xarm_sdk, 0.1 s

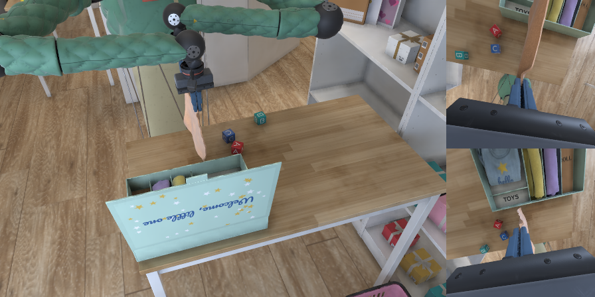R 620 -59 295, 3 0 -100, -15 -99 0, 3. L 415 -25 289, 19 -3 -98, -15 -99 0, 3. Base. Camera 1492 -335 962, -67 28 -68, 42 91 -4
right.set_servo_cartesian([620.0, -59.2, 295.2, -179.8, -1.9, -8.9])
right.set_gripper_position(20)
left.set_servo_cartesian([415.5, -25.0, 289.1, -179.8, -10.9, -8.9])
left.set_gripper_position(27)
base.move(0.0, 0.0, 0.0)

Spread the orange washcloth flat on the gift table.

right.set_servo_cartesian([620.0, -59.1, 295.3, -179.9, -2.0, -8.8])
right.set_gripper_position(4)
left.set_gripper_position(47)
